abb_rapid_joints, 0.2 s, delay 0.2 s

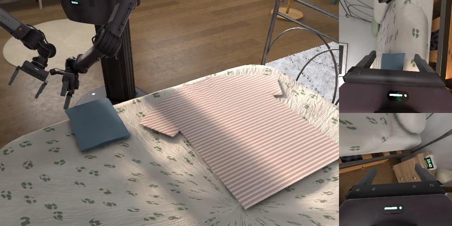R joints 78 45 -123 123 -37 -83 104, 452 -187 664, 79 -21 -57, 30 -68 67, 110. L joints 62 -2 -135 92 16 -108 -133, 411 -18 609, 91 23 -34, -27 -28 -92, 110. Torso joints 545. Camera 1311 750 1451, -73 -21 -65, -28 96 0
T_ROB_R: MoveAbsJ [78.5,44.7,-123.1,123.1,-37.5,-83.4,103.7], vmax, fine, tool0;
T_ROB_R: g_MoveTo 110.0;
T_ROB_L: MoveAbsJ [62.1,-1.6,-135.1,91.7,16.0,-108.1,-133.5], vmax, fine, tool0;
T_ROB_L: g_MoveTo 109.5;
Set_torso [545.1];

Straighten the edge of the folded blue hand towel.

T_ROB_R: MoveAbsJ [78.3,44.7,-123.0,123.1,-37.5,-83.5,103.7], vmax, fine, tool0;
T_ROB_L: MoveAbsJ [65.8,6.6,-131.5,103.8,13.2,-105.9,-130.6], vmax, fine, tool0;
